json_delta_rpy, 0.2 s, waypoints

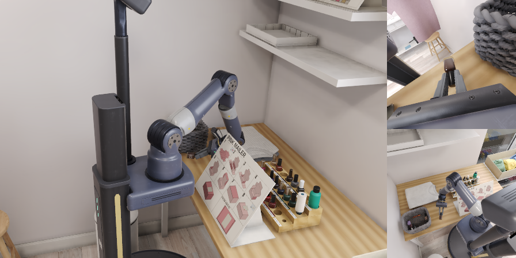R 343 234 54, -71 46 -53, 55 84 0, 17. Base. Camera -482 -1271 1034, 42 80 -44, 89 -45 4

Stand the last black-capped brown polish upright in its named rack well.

{"arm": {"position": {"x": 41.6, "y": -52.8, "z": 111.6}, "rotation": {"roll": -14.4, "pitch": -6.5, "yaw": -0.5}, "grip": 0.10}, "base": {"forward": 0.3, "left": -0.2, "turn_left": 0.0}}
